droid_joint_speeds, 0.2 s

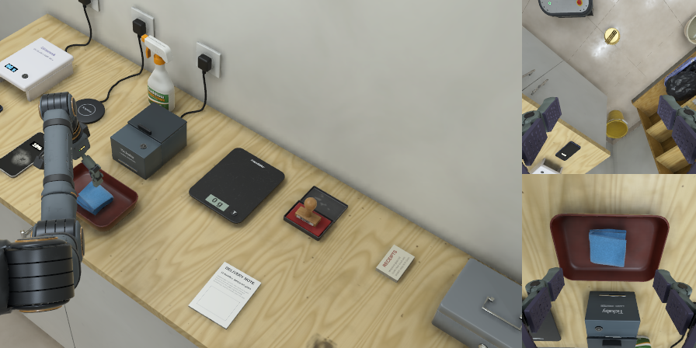R joints 39 -1 65 -7 -99 45, 626 -228 136, 9 -10 -99, 71 70 -1, 100. L joints -1 134 119 129 -69 22, 402 338 398, 0 0 -100, 0 100 0, 106. Torso joints 899. Camera -559 -385 1431, 65 -16 -74, -15 -99 7

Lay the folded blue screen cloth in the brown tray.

done
